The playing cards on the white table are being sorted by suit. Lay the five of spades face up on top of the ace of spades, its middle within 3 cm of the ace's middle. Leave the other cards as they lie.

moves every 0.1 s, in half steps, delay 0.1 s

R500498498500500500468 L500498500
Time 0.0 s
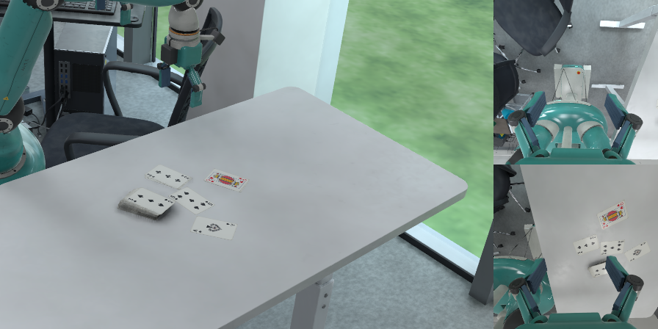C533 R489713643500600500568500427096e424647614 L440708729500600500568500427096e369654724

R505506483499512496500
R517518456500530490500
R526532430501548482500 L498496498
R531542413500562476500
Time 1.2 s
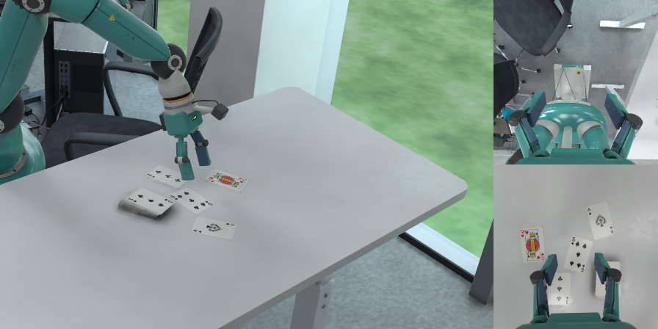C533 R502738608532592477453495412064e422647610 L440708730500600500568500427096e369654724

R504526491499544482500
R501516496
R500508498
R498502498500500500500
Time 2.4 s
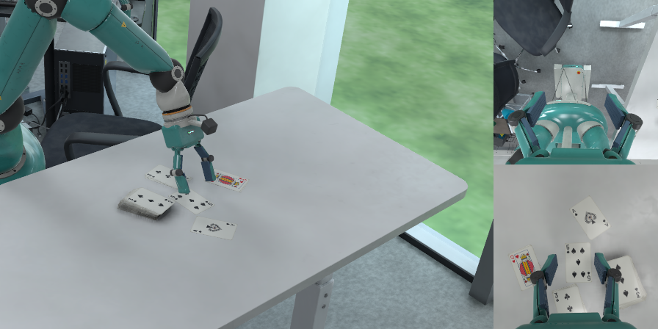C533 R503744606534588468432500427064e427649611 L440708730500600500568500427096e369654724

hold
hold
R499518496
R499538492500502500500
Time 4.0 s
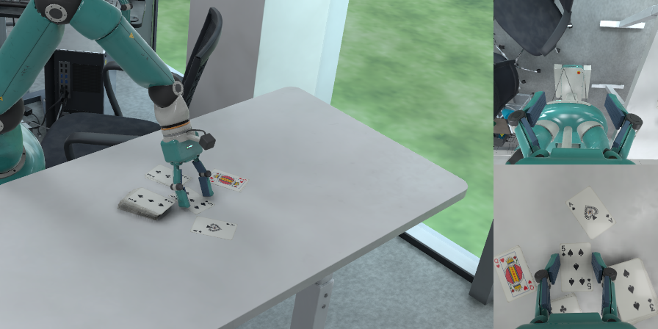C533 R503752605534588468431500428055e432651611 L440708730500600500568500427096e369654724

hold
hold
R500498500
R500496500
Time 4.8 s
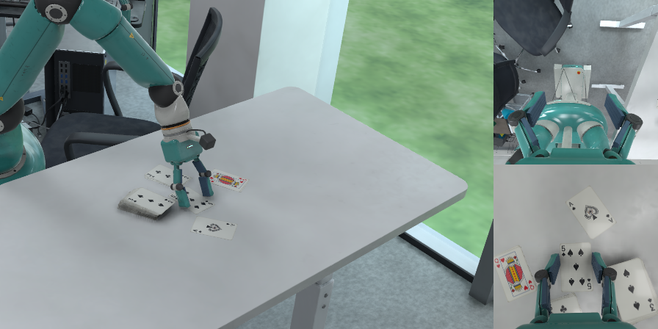C533 R503752605534588468431500428055e432651611 L440708730500600500568500427096e369654724

R500488498
R500484500
R500482500
hold
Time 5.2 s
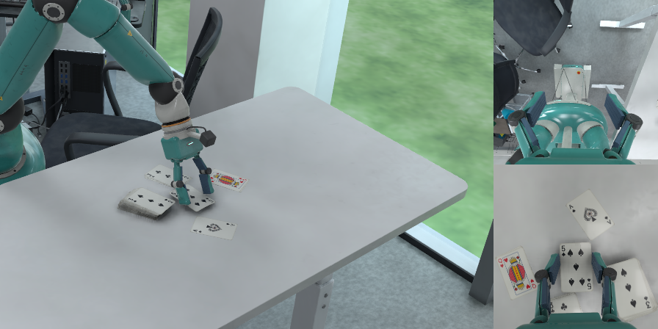C533 R503749605534588468431500428054e431650611 L440708730500600500568500427096e369654724

hold
hold
R504496491
R509496482
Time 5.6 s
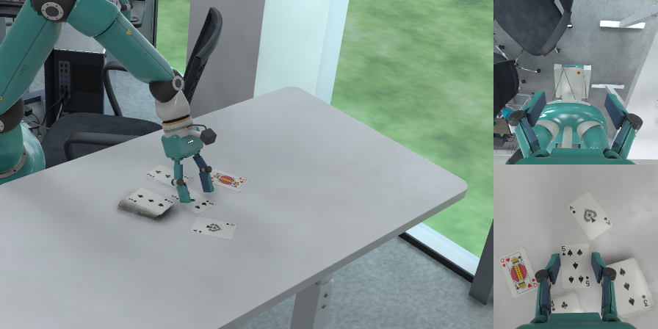C533 R504749604534588468431500428054e431650610 L440708730500600500568500427096e369654724

R516498467
R524498455
R531496444
R534496441
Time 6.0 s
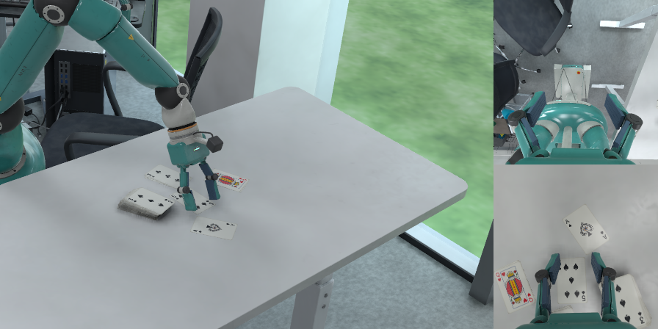C533 R509749596534588468431500428054e433652609 L440708730500600500568500427096e369654724

R533498443
R529500448
R522504462
R512506476
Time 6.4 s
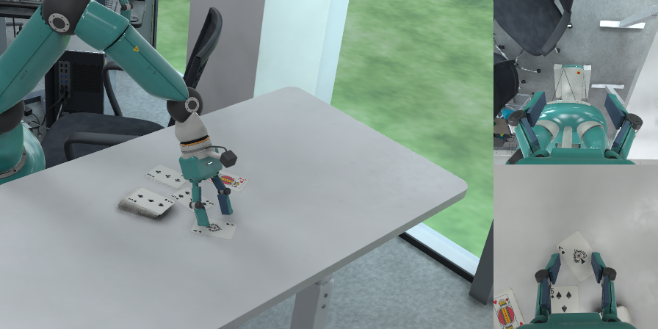C533 R514750585534588468431500428054e436655607 L440708730500600500568500427096e369654724

R506506489
R501504496500500500500
hold
hold
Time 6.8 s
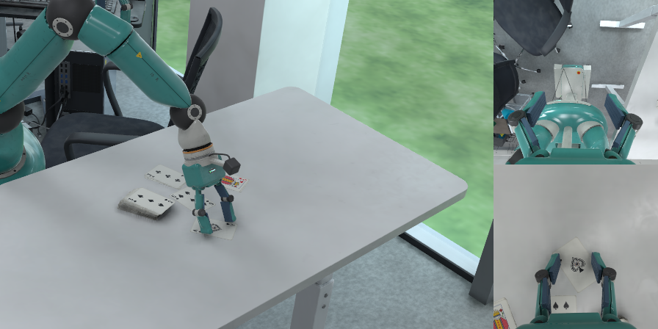C533 R516752583534588468431500427054e438656606 L440708730500600500568500427096e369654724

R498498500
hold
hold
R489486516500500500510
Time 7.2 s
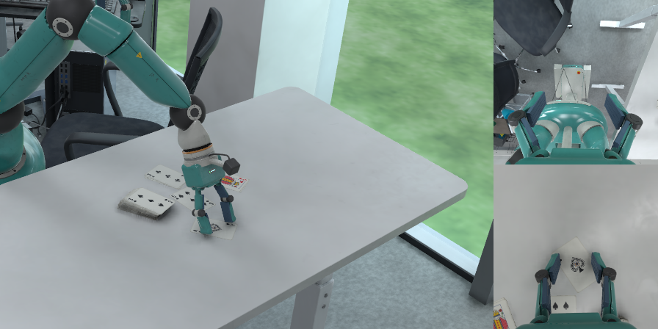C533 R515752583534588468431500427054e438656606 L440708730500600500568500427096e369654724

R478474536
R469468554
R463472566
R460484570
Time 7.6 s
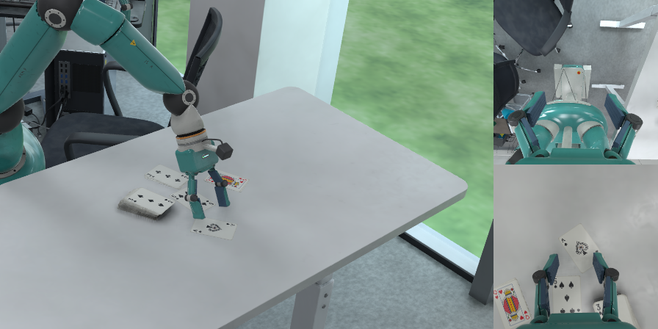C533 R511747592534588468431500427064e434653608 L440708730500600500568500427096e369654724

R461494566
R472498548
R483498529
R492498512
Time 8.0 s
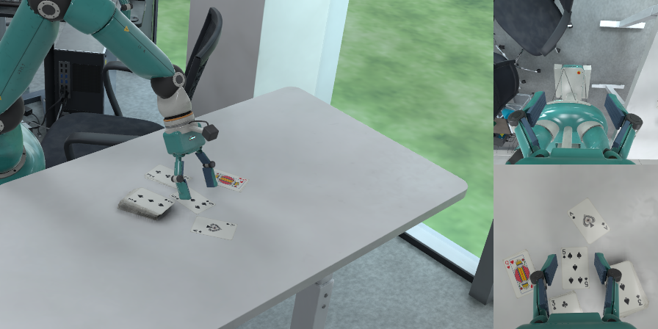C533 R503746605534588468431500428064e429650611 L440708730500600500568500427096e369654724

hold
R500496500
hold
R500498500
R500508500
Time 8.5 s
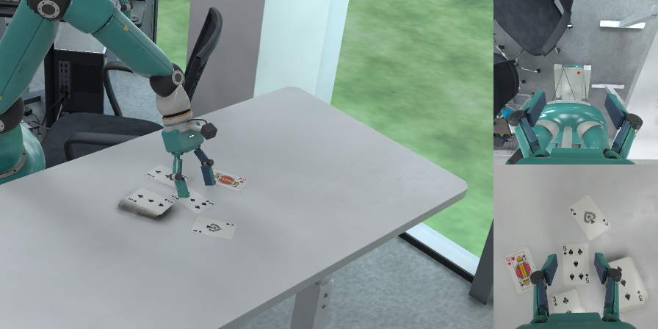C533 R503746605534588468431500428064e429650611 L440708730500600500568500427096e369654724

R500518500
R500524500500498500500
R498522500
R498516500
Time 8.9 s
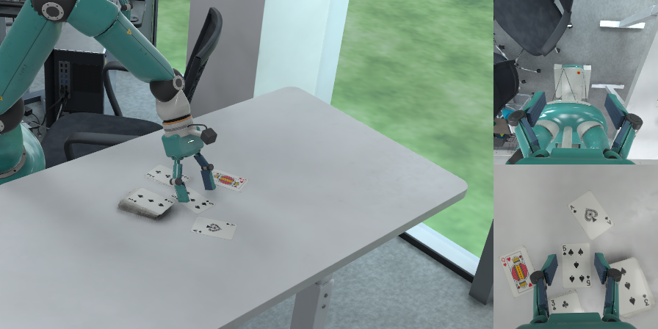C533 R503751606534588468432500427064e432651611 L440708730500600500568500427096e369654724

R498510498
R500504498
hold
hold
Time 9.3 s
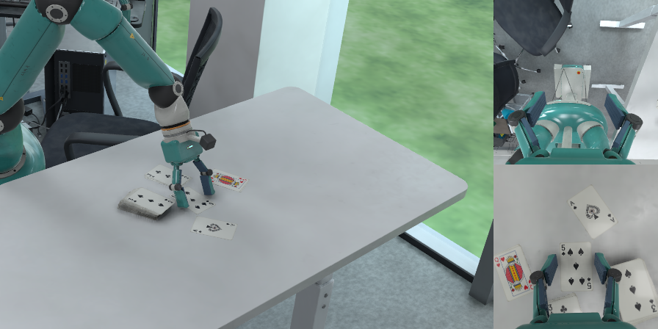C533 R503753606535588468432500427064e433651611 L440708730500600500568500427096e369654724

R500498500500500500490
R498496500
hold
hold
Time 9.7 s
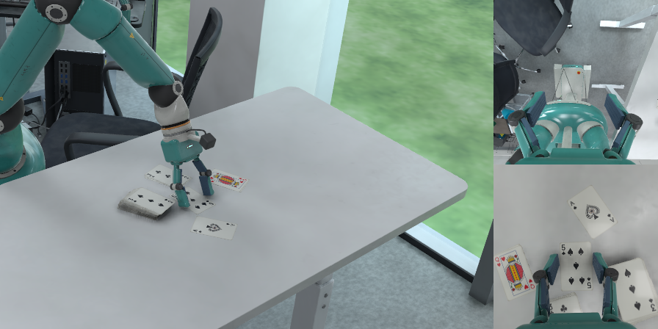C533 R503752606535588468432500427055e432651611 L440708730500600500568500427096e369654724

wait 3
R500498500
hold
R500496498
hold
hold
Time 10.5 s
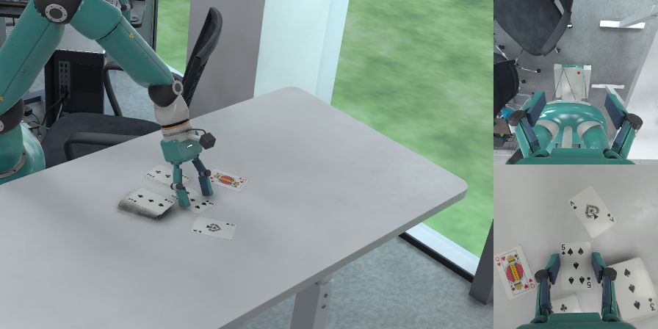C533 R503752606534588468432500427055e432651611 L440708730500600500568500427096e369654724

R500492500
R500486500
R500482500
R500482500
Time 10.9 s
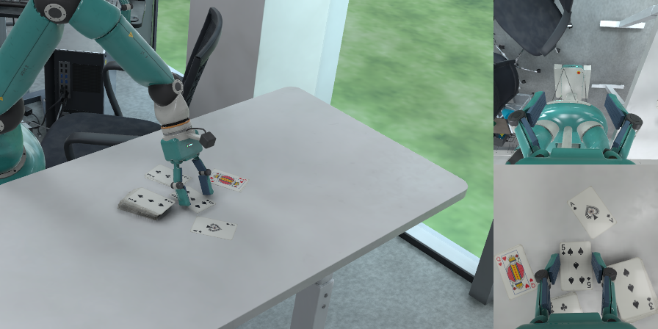C533 R503751606535588468432500427055e431651611 L440708730500600500568500427096e369654724

hold
hold
hold
R504496491
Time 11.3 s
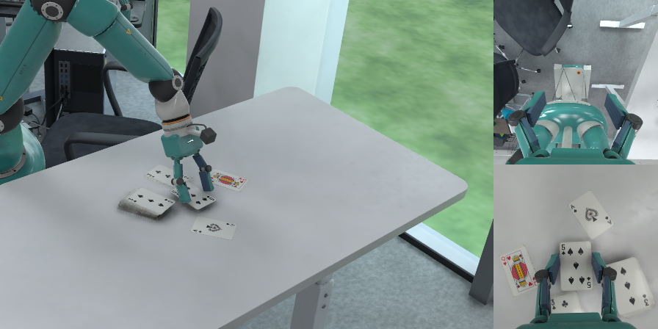C533 R503749606535588468432500427055e430650611 L440708730500600500568500427096e369654724

R509496480
R518498464
R524498451
R530496442
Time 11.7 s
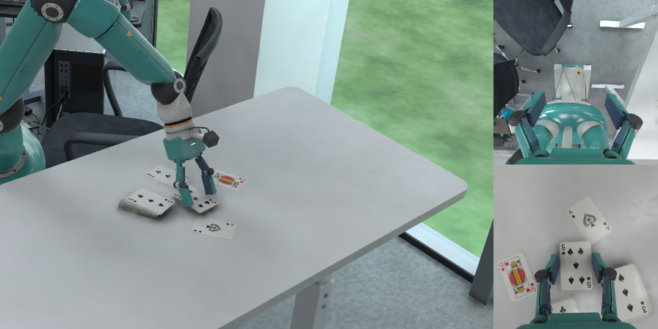C533 R505749602535588468432500427055e431651610 L440708730500600500568500427096e369654724

R531496437
R532498439
R527502446
R521504460
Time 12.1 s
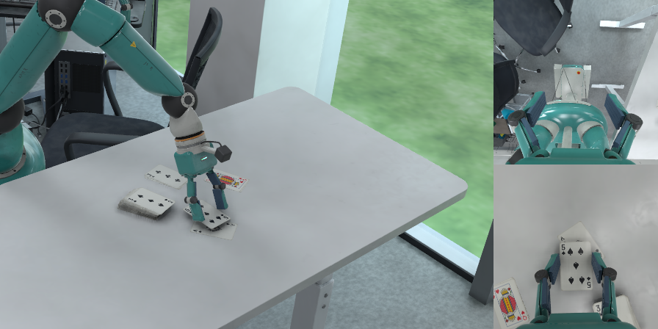C533 R513750588534588468432500427055e436655607 L440708730500600500568500427096e369654724

R513506473
R506504487
R502504498
hold
